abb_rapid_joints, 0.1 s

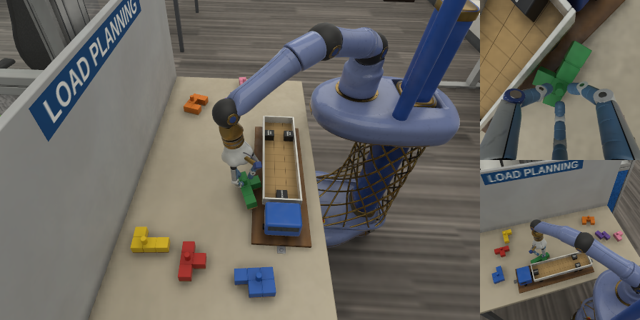R joints -49 62 -16 55 22 72 18, 474 414 66, -18 0 -98, 95 25 -18, 28, tips 0 -22 147, 19 11 146, -19 11 146. Torso joints 590. Base. Camera 452 1045 803, 4 -69 -72, -100 -6 1
MoveAbsJ [-48.9,62.5,-15.6,55.4,21.8,72.5,17.7], vmax, fine, tool0;
g_MoveTo 28.2;
Set_thumb [0.0,-21.8,146.5];
Set_index [19.3,10.8,146.4];
Set_middle [-19.4,11.0,146.4];
Set_torso [589.5];
Set_base [0.0,0.0,0.0];

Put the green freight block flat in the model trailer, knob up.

MoveAbsJ [-49.1,62.9,-15.4,56.7,22.0,70.6,17.5], vmax, fine, tool0;
g_MoveTo 20.3;
Set_thumb [0.0,-17.0,146.5];
Set_index [16.0,9.1,146.4];
Set_middle [-16.1,9.4,146.3];
Set_base [-0.2,0.0,0.0];
